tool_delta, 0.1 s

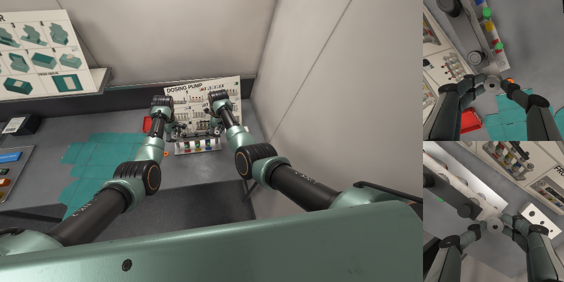R 28 686 495, 0 100 0, 65 0 76, 24, tips 0 -19 146, 12 22 148, -12 22 147. L -193 686 465, -1 100 0, -32 0 -95, 24, tips 0 20 146, 12 -21 147, -12 -21 147. Base. Head -7 57. Camera 806, 0 84 54, 100 0 0

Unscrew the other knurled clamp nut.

R499500499500500465483t500510495i500489496m500490497 L500500500500500465483t500492497i500509497m500510497 B500500500
